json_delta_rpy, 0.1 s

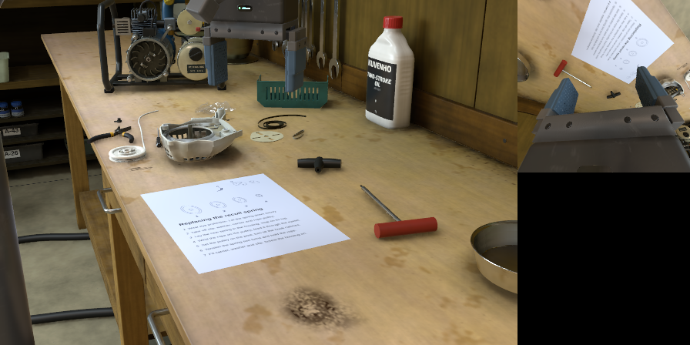R 389 -242 217, 0 0 -100, 0 100 0, 94. Camera -323 -558 379, 86 38 -35, 40 -92 -1

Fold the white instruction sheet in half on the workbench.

{"arm": {"position": {"x": 4.8, "y": 5.4, "z": -8.0}, "rotation": {"roll": 0.0, "pitch": 0.0, "yaw": -3.5}, "grip": 0.77}}
